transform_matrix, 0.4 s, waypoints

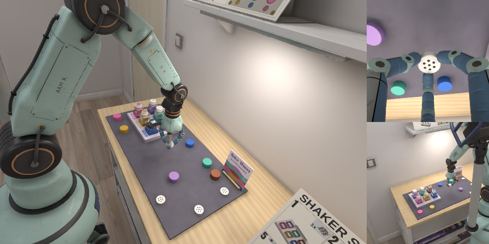R 425 32 105, 0 -1 -100, 63 77 -1, 28, tips 0 -20 146, 21 12 146, -20 12 146. Base. Camera 89 -485 685, 49 64 -60, 84 -54 10
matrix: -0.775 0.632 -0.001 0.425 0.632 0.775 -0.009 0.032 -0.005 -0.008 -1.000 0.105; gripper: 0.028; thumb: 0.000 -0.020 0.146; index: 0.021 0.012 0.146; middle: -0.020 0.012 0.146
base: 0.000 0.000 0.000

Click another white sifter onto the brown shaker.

matrix: -0.775 0.632 0.000 0.470 0.632 0.775 0.000 0.132 0.000 0.001 -1.000 0.131; gripper: 0.014; thumb: 0.000 -0.005 0.139; index: 0.002 0.001 0.136; middle: -0.001 0.001 0.136
